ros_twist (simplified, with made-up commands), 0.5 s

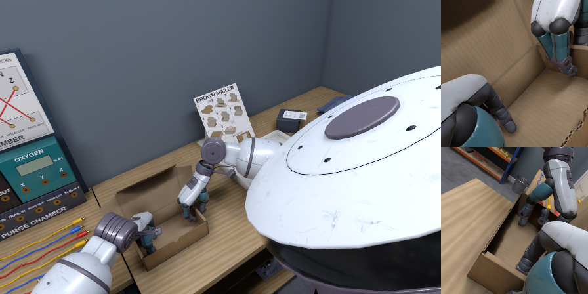R 667 -61 36, 1 -1 -100, -1 100 -1, 0, tips 22 45 152, 24 74 152, 9 56 75. L 669 111 23, -2 -9 -100, -90 43 -2, 22, tips 22 -30 153, 22 -90 155, 9 -54 93. Base. Camera 16 202 808, 70 -42 -57, -56 -82 -9

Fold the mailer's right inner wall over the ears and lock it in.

right_twist: {linear: {x: 0.006, y: 0.005, z: 0.038}, angular: {x: 0.00, y: -0.04, z: 0.02}}
right_gripper: {position: 0.000}
right_thumb: {thumb_x: 0.000, thumb_y: -0.001, thumb_z: 0.000}
right_index: {index_x: 0.000, index_y: 0.000, index_z: 0.000}
right_middle: {middle_x: 0.000, middle_y: 0.000, middle_z: 0.000}
left_twist: {linear: {x: 0.012, y: -0.004, z: 0.046}, angular: {x: 0.00, y: -0.02, z: 0.00}}
left_gripper: {position: 0.036}
left_thumb: {thumb_x: 0.000, thumb_y: 0.000, thumb_z: 0.000}
left_index: {index_x: 0.002, index_y: 0.007, index_z: -0.001}
left_middle: {middle_x: 0.000, middle_y: 0.000, middle_z: 0.000}
cmd_vel: {linear: {x: 0.000, y: 0.000}, angular: {z: 0.000}}
